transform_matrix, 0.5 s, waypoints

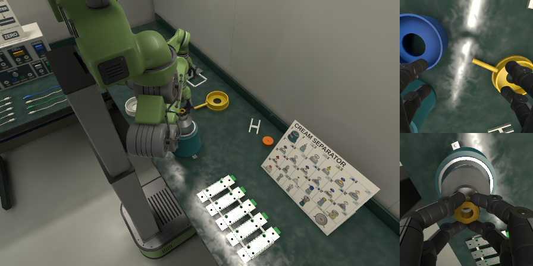R 254 0 1050, 0 0 -100, 94 -34 0, 5, tips 20 -8 145, 18 13 145, -18 8 145, -18 -7 146. L 415 245 1001, -1 1 -100, 98 18 0, 94, tips 18 55 147, 18 -55 147, -18 -55 146, -18 55 146. Base. Camera -136 -773 1919, 34 54 -77, 83 -55 -2
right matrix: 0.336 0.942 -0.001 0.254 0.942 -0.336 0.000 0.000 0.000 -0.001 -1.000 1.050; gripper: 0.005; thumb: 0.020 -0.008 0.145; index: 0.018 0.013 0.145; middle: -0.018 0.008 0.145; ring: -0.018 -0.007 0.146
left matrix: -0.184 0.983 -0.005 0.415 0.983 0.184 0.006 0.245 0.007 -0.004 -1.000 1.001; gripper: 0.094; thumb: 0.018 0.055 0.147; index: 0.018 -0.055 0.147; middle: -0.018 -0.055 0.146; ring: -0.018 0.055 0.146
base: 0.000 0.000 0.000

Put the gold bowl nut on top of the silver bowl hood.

right matrix: 0.336 0.942 0.000 0.253 0.942 -0.336 0.000 -0.001 0.000 0.000 -1.000 1.044; gripper: 0.000; thumb: 0.016 0.013 0.133; index: 0.025 -0.027 0.116; middle: -0.010 -0.021 0.127; ring: -0.011 0.025 0.124
left gripper: 0.095; thumb: 0.018 0.056 0.147; middle: -0.018 -0.056 0.146; ring: -0.018 0.056 0.146
